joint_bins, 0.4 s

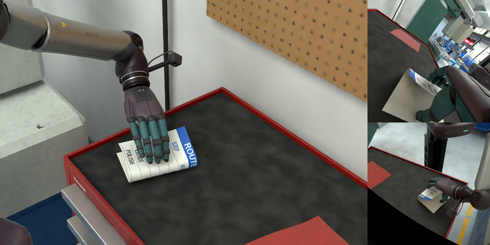R joints -9 77 -47 61 5 95 129, 486 -225 31, -32 -16 -93, -84 -40 36, 74, tips 15 3 125, 21 92 125, 4 92 125, -13 93 122, -27 92 108. Torso joints 820. Camera -316 -375 720, 79 9 -60, 13 -99 1

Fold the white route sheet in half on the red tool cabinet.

128 134 126 120 122 140 127 248 128 122 127 128 131 128 128 131 128 128 131 128 128 131 128 128
